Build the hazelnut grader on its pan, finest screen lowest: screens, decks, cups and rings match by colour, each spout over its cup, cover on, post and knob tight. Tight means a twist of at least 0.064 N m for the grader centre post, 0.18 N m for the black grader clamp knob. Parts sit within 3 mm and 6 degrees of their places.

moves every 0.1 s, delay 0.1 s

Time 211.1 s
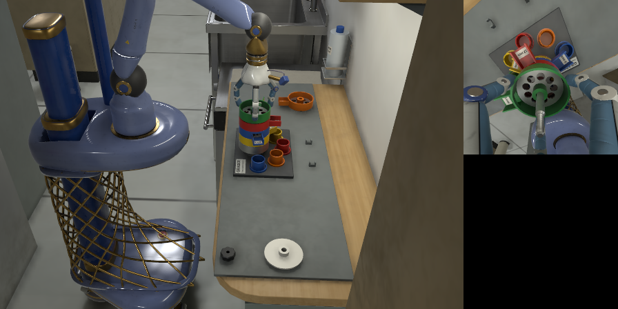C537 R517676542500600500411500453090t500446647i546526646m454526646e444582557

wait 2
Rt500504500i494497500m506498500
Rt500500499i500500501m500500501
Rt500499500i501500500m499500500
Rt500498500i501501500m499501500
Rt500498501i501501500m498501500
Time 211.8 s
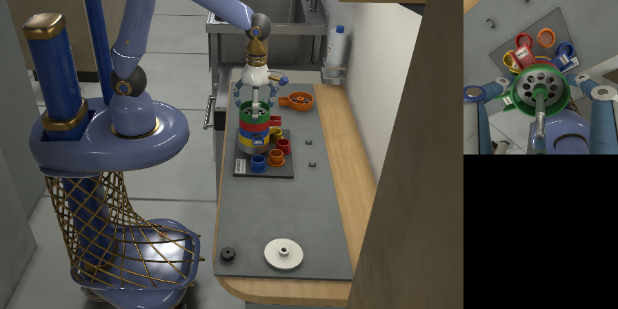C537 R517676542500600500411500454096t500443647i548527647m451527647e444582557

Rt500497500i502501500m498501500
Rt500495500i506504500m495503500
hold
hold
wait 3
R500496500m500501500
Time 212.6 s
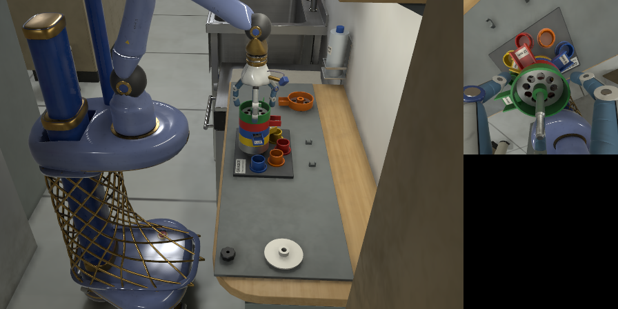C537 R517676542500600500411500454106t500439647i553530647m447530647e444582557

R502488502500499500500
R506481509500496500500
R511480519500491500500
R518487530500487500500
R524499538500484500500
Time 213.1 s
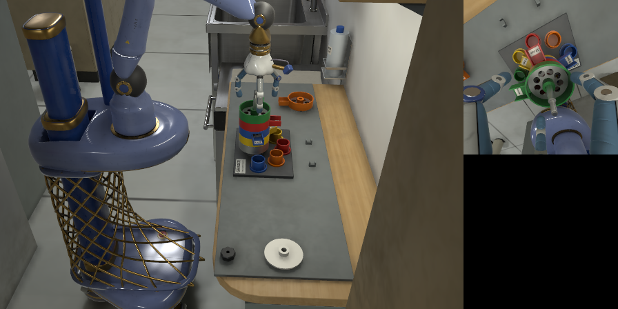C537 R521668549500600499417500444106t500439647i553531647m447531647e444582559

R527509543501482500500e524508503
R526516543501482500500
R525520543501482500500
R525523543500482499500
R527524544501482499500
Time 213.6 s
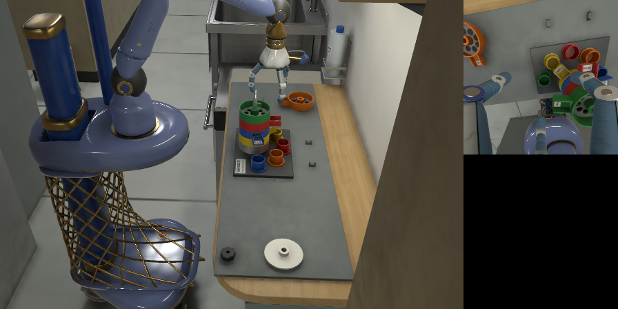C537 R535676571499600499439499420107t500439647i553531647m447531647e459588562

R527525542501482499500
R527525542501482499500
R527524541500482499500
R526523541500482499500
R527523541501482499500
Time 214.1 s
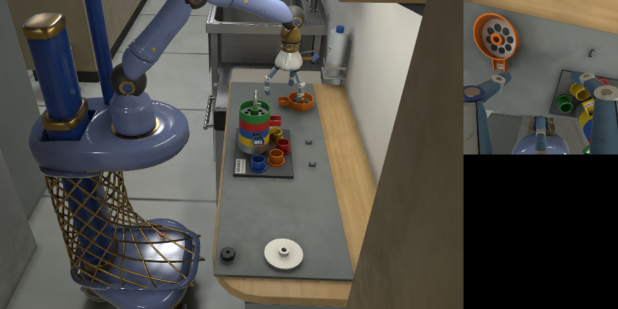C537 R549688593499600499468499405107t500439647i553531647m447531647e476600570

R527523540501482499500
R526523540501482499500
R523523537501484499500
R519522531500486499500
R515519523500490499500
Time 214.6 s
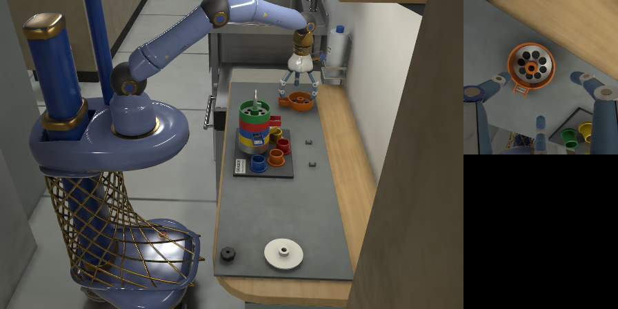C537 R561700612499600500497500400107t500439647i553531647m447531647e489619580

R511515517501494499500
R507509510501497499500
R503504504
hold
hold
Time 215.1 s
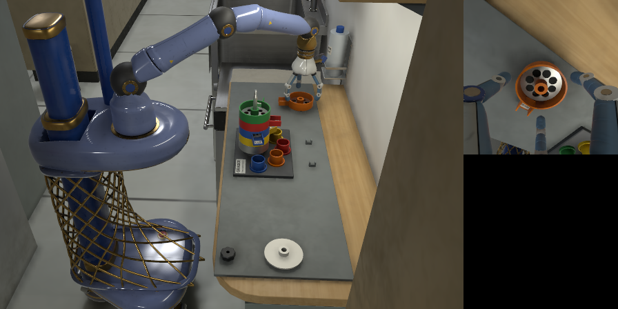C537 R564705617500600500503500400107t500439647i553531647m447531647e492625583

hold
hold
R500505500499499500500t500503500i498499500m502499500
R501511500t500505500i496498500m504498500
R501513500
R500511499t500503500i496498500m504498500
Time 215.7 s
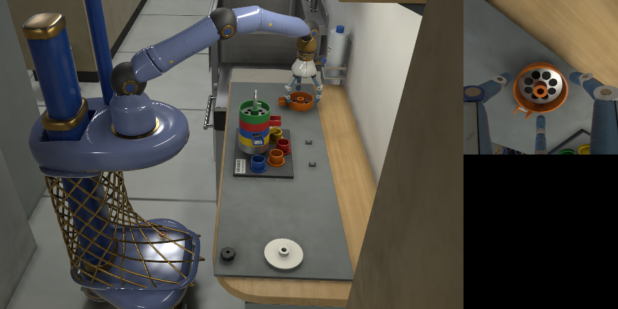C537 R564708617500600500504500400100t500443647i551529647m450529647e493627584

Rt500502500i496498500m504497500
Ri496498500
R500500500t500502500i496498500m504497500
Rt500503500i496498500m499500500
Rt500499500i496498500
Rt500502500m504498500
Rt500506500i492495499m510494499
Rt500510500i488493499m514492499
Rt500509500i488493499m512493499
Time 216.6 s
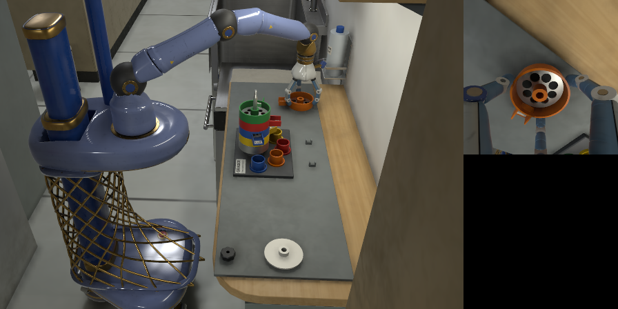C537 R564710617500600500504500400091t500446647i545526647m454526647e493627584

hold
R499498500
R498493498500499500500
R495486495500496500500
R491479490500486500500
R486474485500476500500e489472480
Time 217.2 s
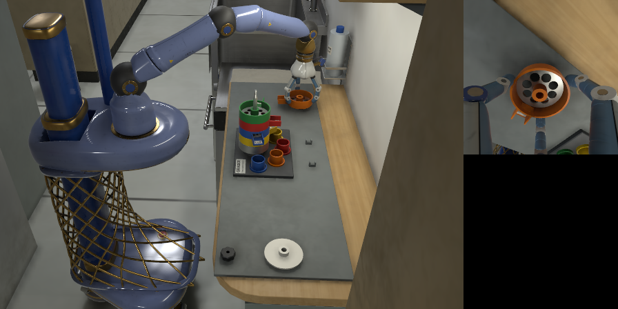C537 R562705615500600500513500401091t500445647i545526647m454526647e491622582

R481472481500469500500
R478470479500465500500
R476469478500463501500
R476468477500463501500
R477468476500464501500
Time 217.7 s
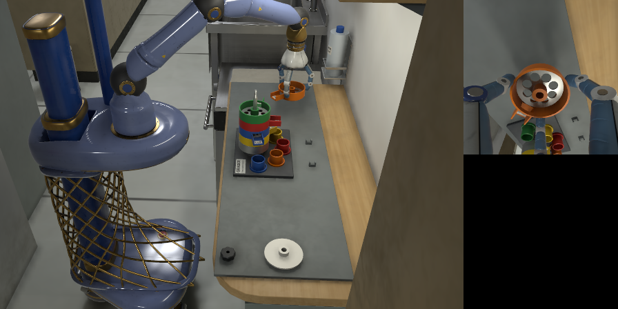C537 R551690604501600500568499426091t500445647i545526647m454526647e481605569

R477467476500464501500
R476467475500463501500
R476468475500463501500
R476469475499463501500
R477470476499463501500
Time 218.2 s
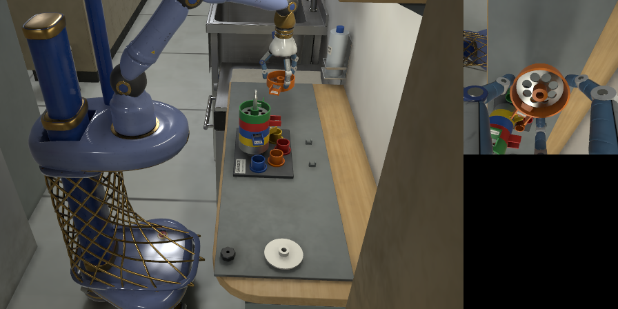C537 R539673591501600500599499483091t500446647i545526647m454526647e466592559

R477470477500463501500
R477470477500464501500
R476469477500464501500m512495499e472487489
R476467477499464501500
R477468477499465501500
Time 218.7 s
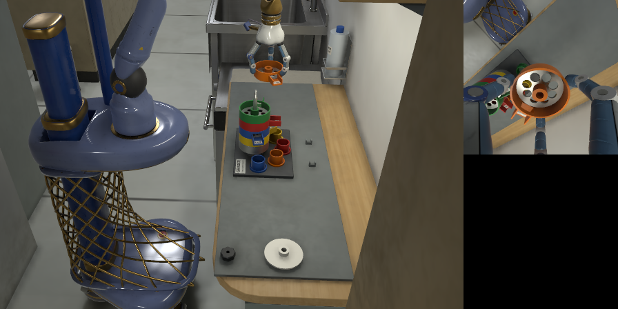C537 R527658579501600500588499547091t500446647i545526647m454527646e450584553

R480470479500467501500
R483476483500475501500
R487482487500484501500
R492490492500492501500
R498496497
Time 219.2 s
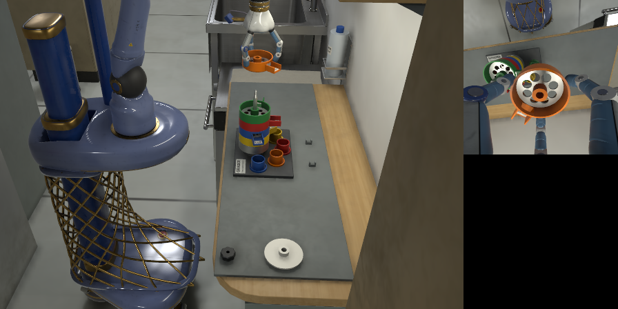C537 R519647572501600501564499577091t500446647i545526647m454527646e439581555

hold
hold
B500499500
B500493500
B500481500
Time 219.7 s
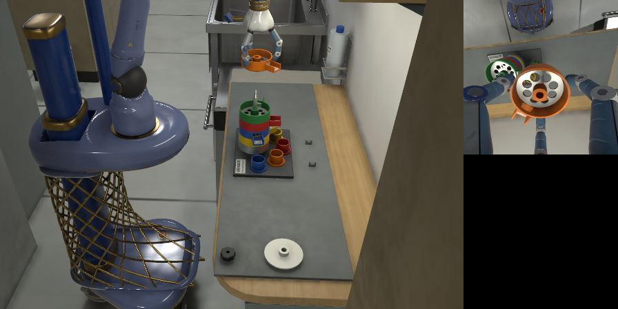C537 R519647571500600500563500577091t500446647i545526647m454527646e439581554

B500468500
R500499497500500500500 B500458499
B500453499
B500453500
B500458500
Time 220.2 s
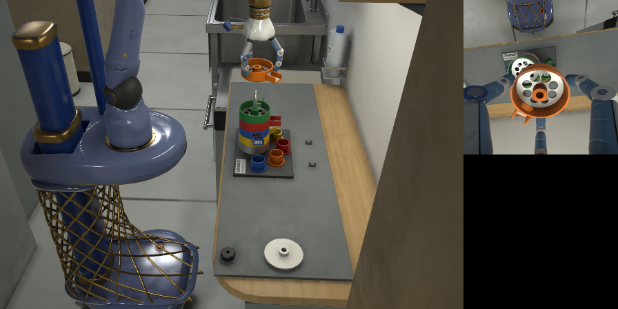C537 R518647549500600500564500577091t500446647i545526647m454527646e439581533

B500466500
B500478499
hold
hold
hold
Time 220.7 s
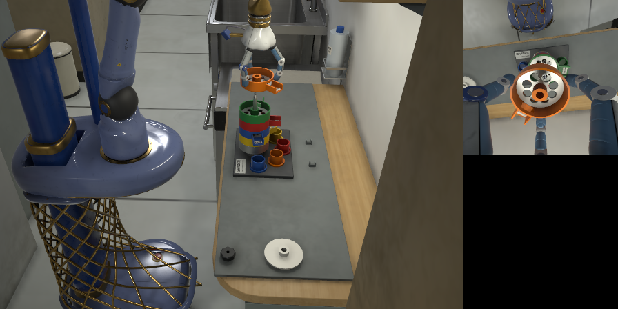C537 R518647540500600500564500577091t500446647i545526647m454527646e438581523

hold
R500504501
R500509503
R500510504
R500508503
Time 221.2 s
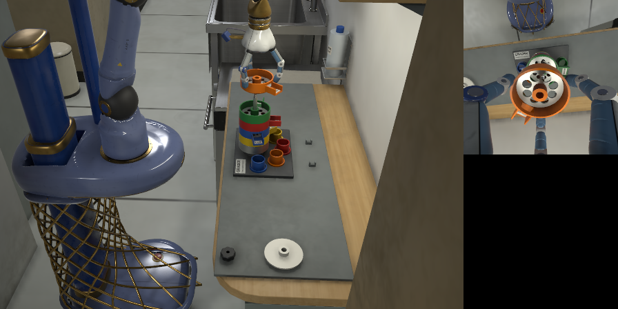C537 R518650540500600500564500577091t500446647i545526647m454527646e439581523

R500505502
hold
hold
hold
R499502502
R497505502
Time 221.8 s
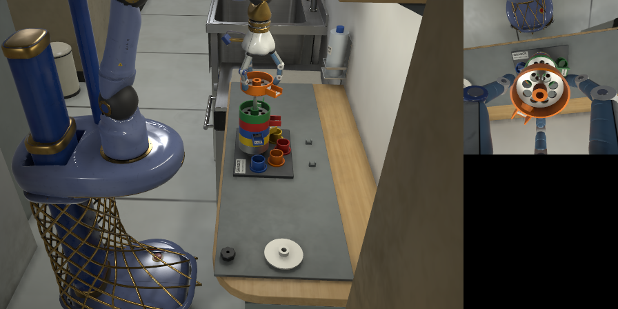C537 R518651541500600500564500577091t500446647i545526647m454527646e439581523

R498508502
R499510500
R501513500
R501515500
R501517500
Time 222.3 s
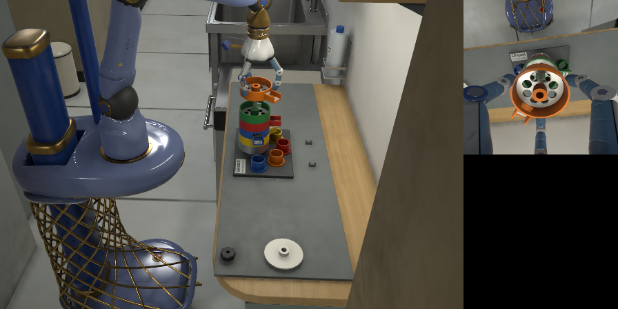C537 R518658542500600500564500577091t500446647i545526647m454527646e440581523

R501518500
R500517500
R499515500
R499512500
R500510499
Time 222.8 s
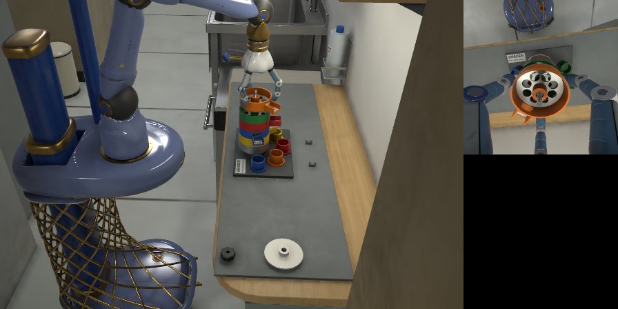C537 R518666542500600500564500577091t500446647i545526647m454527646e442582522

R500508499
R499506499
Rt501509499i486494498m512493499
Rt501510499
R500500500t501510499i486493498
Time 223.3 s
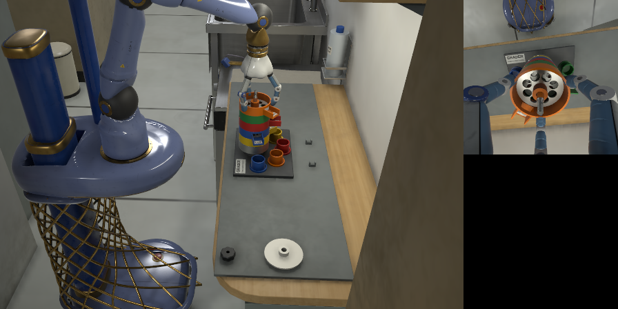C537 R518669541500600500564500577086t500447647i543526646m456525646e442582522

Rt501510499i487493499
Rt500508499i490494499m510495499
Rt500503500i496498500m504498500
Rt500500501i499500500m501500500
Rt500499500i501500500m500501500
Rt500499500m499500500
Rt500499500i501500500m499501500
Rt500496500i505503500m496503500
Rt500492500i508505500m493505500
Rt500494500i507504500m494504500
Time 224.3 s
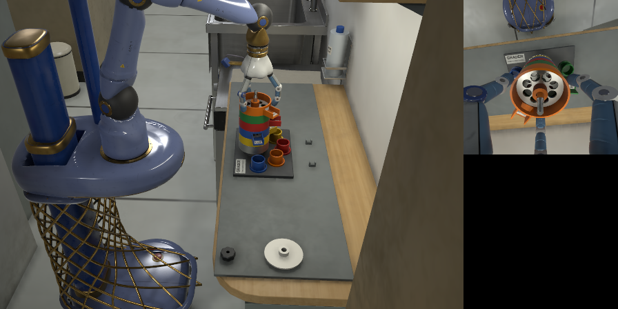C537 R518669541500600500564500577101t500441647i550529647m450529647e442582522

Rt500498500i504502500m497502500
Ri501500500
hold
R500499500
R500493500
R500487499
R500484500
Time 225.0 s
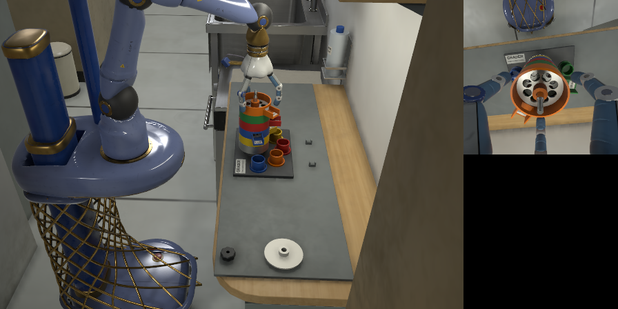C537 R518667541500600500564500577108t500439647i554531647m446531647e441582522

R500484500
R500490500
hold
hold
R501490499t500503500i498499500m503498500
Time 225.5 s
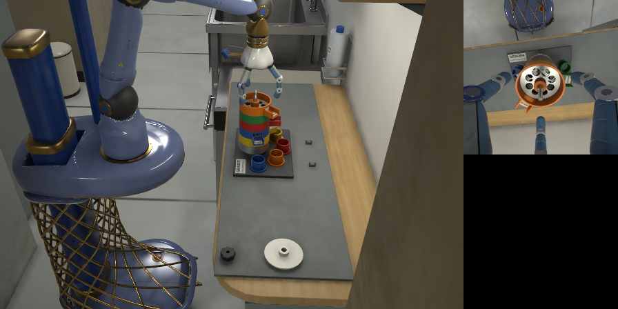C537 R518662541500600500564500577108t500439647i554531647m446531647e440581523

R501480496t500508500i493496500m507496500
R502476487t500511500i490494500m511494500
R504478476t500509500i490494500m511494500
R505489462t500506500i490494500m511494500
R505503453t500504500i490494500m510494500
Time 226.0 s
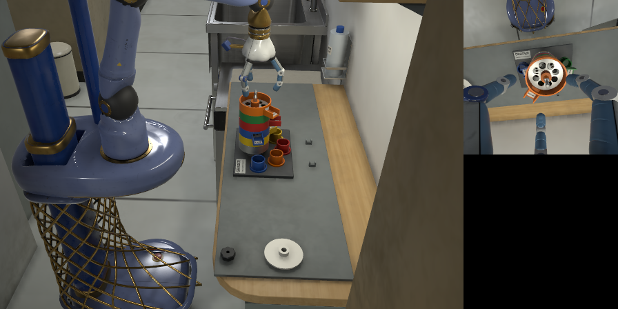C537 R519652534500600501564499577085t500449647i544526647m457525647e439581522

R506516449t500504500i490494500m510494500
R506524449t500507500i490494500m510494500
R507527451t500511500i490494500m510494500
R507527452t500512500i489494500m510494500e512508476
R508526452t500512500i495497500m504497500
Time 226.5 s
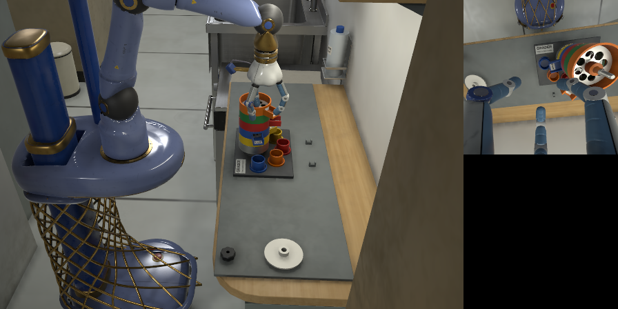C537 R522662509500600501564499577056t500459647i530517647m471517647e443584512

R507525451t500511500i495497500m504498500
R507525452t500503499i496498499m504498499
R506527451t500505498i490494497m510495497
R508528450t500501500i499499500m501500500
R509529449t500505499i497498499m502498499
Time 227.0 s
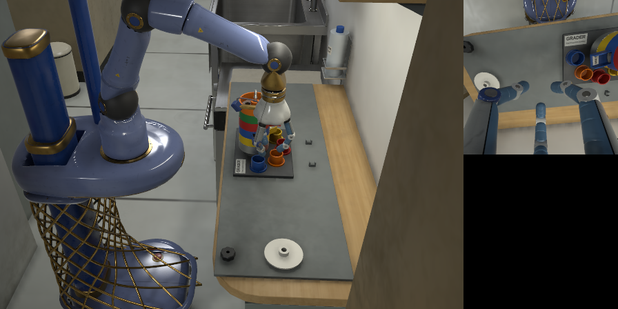C537 R525676483500600501564500577035t500471646i520512645m480512645e451591499

R508529451t500499501i504502502m496502502
R507529453t500501501i503502501
R506527453t500500501
R506526453
R507526452
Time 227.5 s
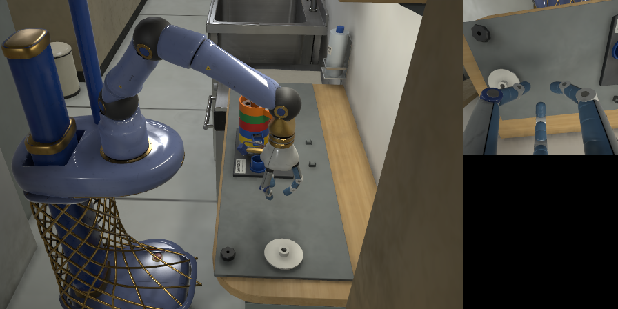C537 R529691458499600501564499577038t500473647i523513647m477513647e459603484

R508527454
R507527459
R504524466
R503520475
R503515484
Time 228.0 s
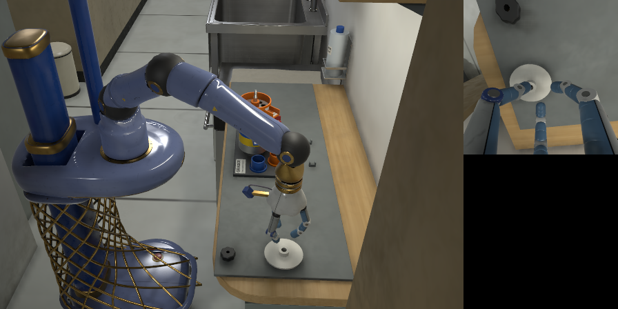C537 R532704437500600501564499577038t500473647i524514647m477513647e465618474

R502508493
R501503498
R500500500
hold
hold
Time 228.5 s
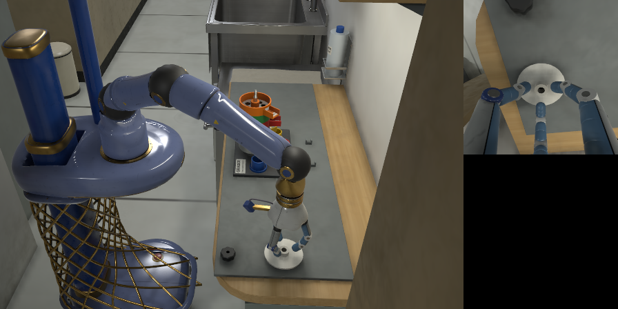C537 R532708434500600500564500577038t500473647i524514647m477513647e465620473

hold
R500504500t500505500i495497500m505497500
R500509501
R501510501499501500500t500505500m505497500
R501508500t500505500i495497500m505497500
R500504500500500500500t500505500i495497500m505497500
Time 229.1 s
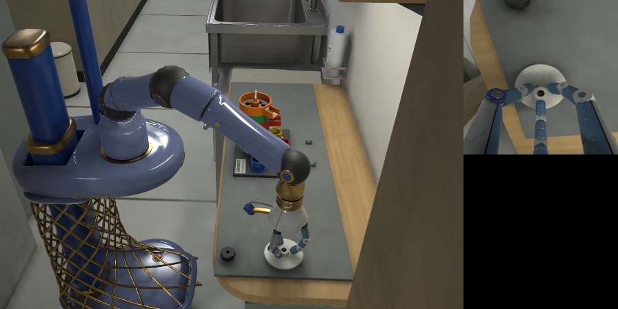C537 R533711434500600499564500577026t500479647i519511647m482510647e466621473

Rt500505500i495497500m505497500
Rt500501500i498499500m501499500
Rt500505498i493496497m508496496
Rt500510495i487493493m514492492
Rt500514493i483490490m519490489
Rt500511495i486492492m515492492
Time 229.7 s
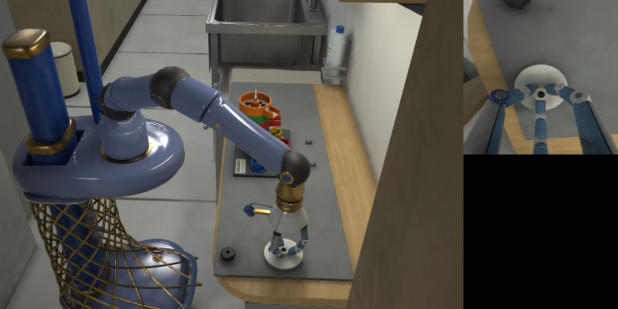C537 R533712434500600500564500577019t500482646i516509647m485508647e466622473

R500500500t500508496i488493494m512494494
hold
hold
R500491502t500509496
R499482505
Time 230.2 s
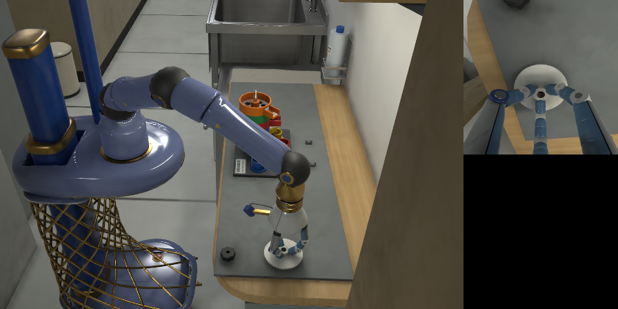C537 R533711434500600500564500577019t500482646i516509647m485508647e466621473

R498475513e491483506
R497471521
R496468532
R495466541i487493493m513494493
R494468546t500511495i486492492m514493492
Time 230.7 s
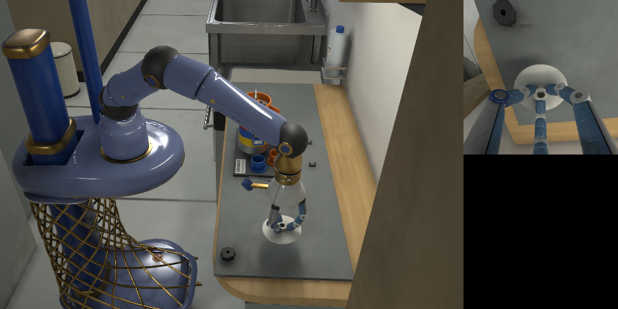C537 R531696447501600499564500577019t500482646i516509647m485508647e460608480

R493469549t500512494i484491490m516492491
R493471549t500513494i483490490
R492472550m516492491
R493473550
R494473552
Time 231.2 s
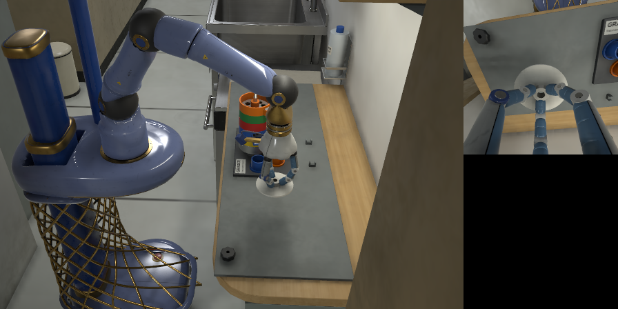C537 R527681472501600499564500577019t500482646i516509646m485508646e452593495

R494473551
R495473552
R494473551
R494472550
R493472550
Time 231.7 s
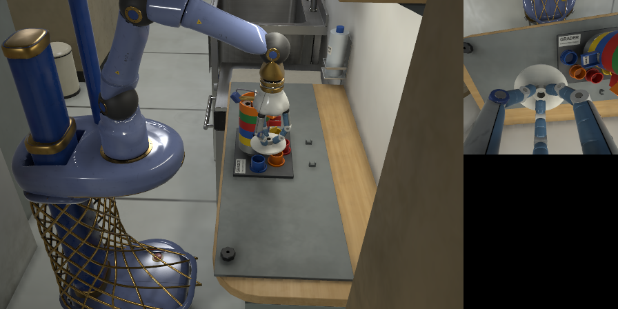C537 R524667498501600499564500577019t500482646i516509646m485508646e445585510

R492473550
R492473552
R492473552
R493475552
R494479550
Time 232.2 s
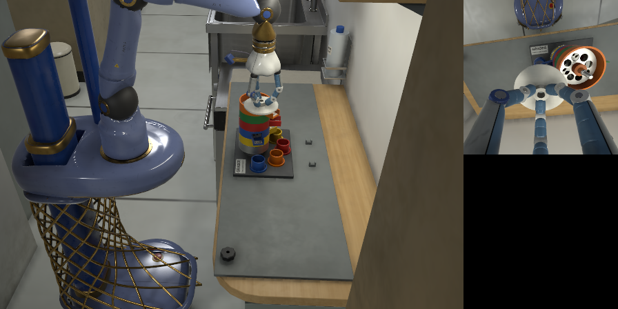C537 R520653525501600499564500577019t500482646i516509646m485508646e439581521

R495487545
R496495537
R497504526t500510496i485492492m514494493
R498509514t500508497i488494494m512495495
R499508505
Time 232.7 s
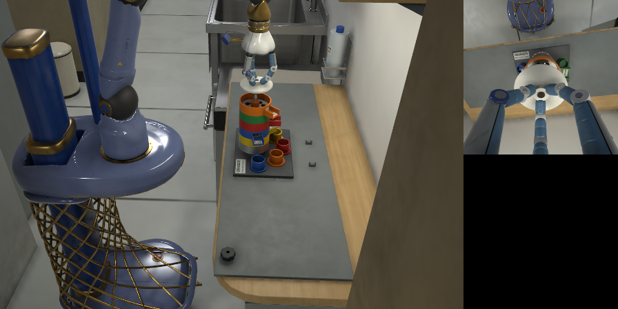C537 R518652541500600499564500577019t500482646i516509646m485508646e439581524

hold
Rm512495494
hold
hold
R500502498
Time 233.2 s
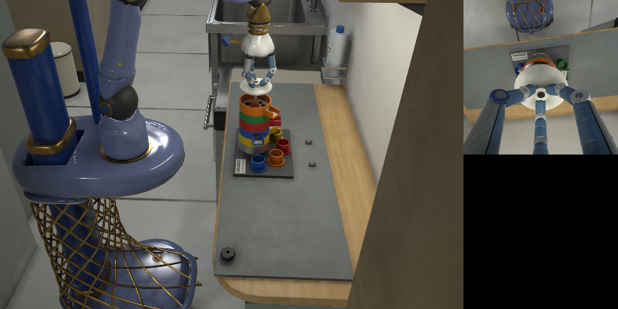C537 R518653542500600500564500577019t500482646i516509646m485508647e439581524

R500505497
R500509497
R500511499
R499513500
R500514501
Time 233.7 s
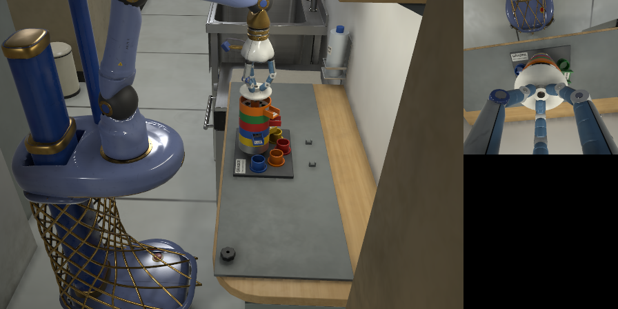C537 R518658541500600500564500577019t500482646i516509646m485508647e439581524

R500513500e504502495
R500511500
R499508500
R499506501
R500503500
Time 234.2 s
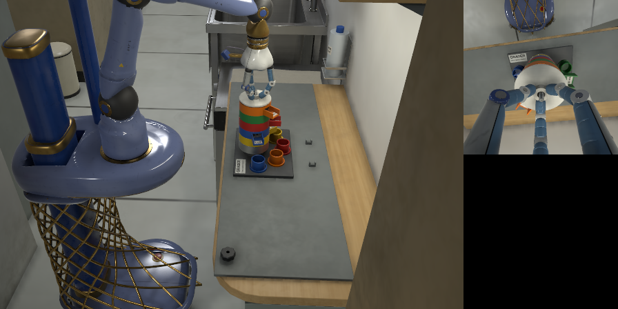C537 R517663541500600500564500577019t500482646i516509646m485508647e441581522

hold
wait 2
R500500500t500504498i493496497m506498497
Rt500499500i499500500m501500500
Ri501500500m499500500
Rt500498500i501501500m499501500
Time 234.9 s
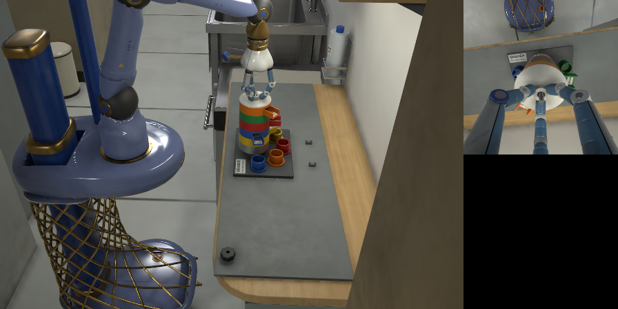C537 R518664541500600500564500577023t500480647i518510647m483509647e441582522

Rt500498500i502501500m498501500
Rt500497500i502501500m498502500
Rt500492500i507504500m492505500
Rt500488500i510506500m489507500
hold
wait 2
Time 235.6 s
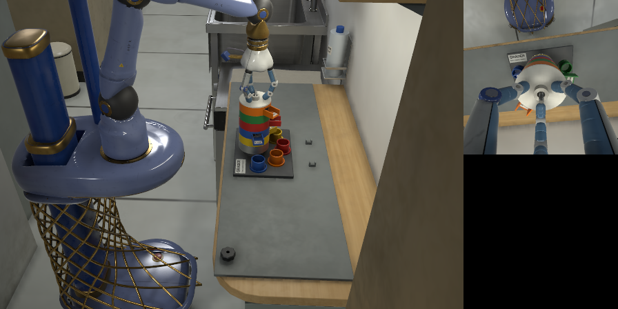C537 R518664541500600500564500577047t500468647i527515647m473516647e441582522

hold
R500495499
R500486498
R499478491
R497475481
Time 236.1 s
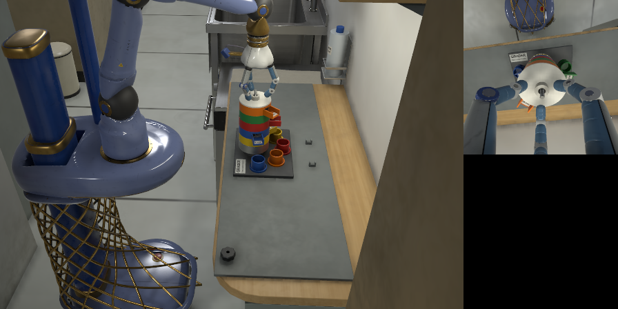C537 R517659540500600500564500577050t500467647i528516647m472517647e439581523

R494482468
R492495456
R491509449
R490519446
R490524448
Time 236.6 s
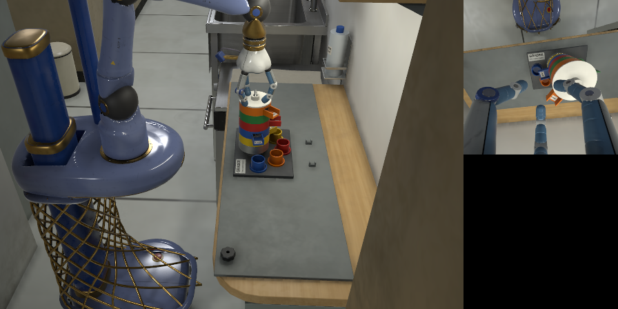C537 R513658517500600500564500577050t500467647i528516647m472517647e433580522

R491526449
R492527450
R493527450
R493527451
R492527452
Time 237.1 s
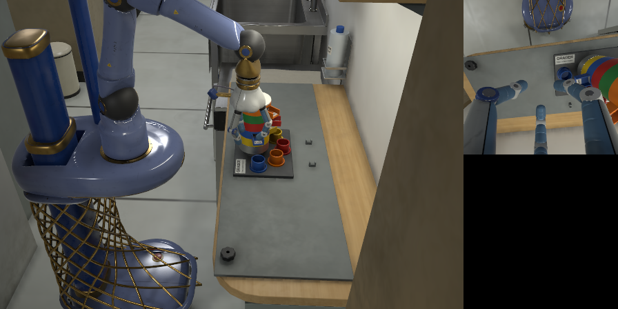C537 R509672491500600501564500577050t500467647i528516647m472517647e436581514

R491527452
R490527452e506508472
R491527452
R491527452
R491527452
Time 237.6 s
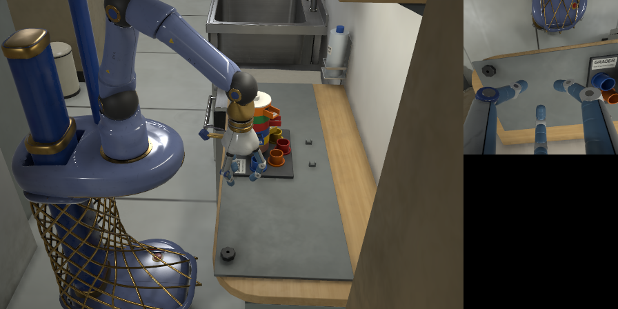C537 R504686466500600501564500577050t500467647i528516647m472517647e440586500

R491526452
R491526451
R491527452
R491527456
R493525463
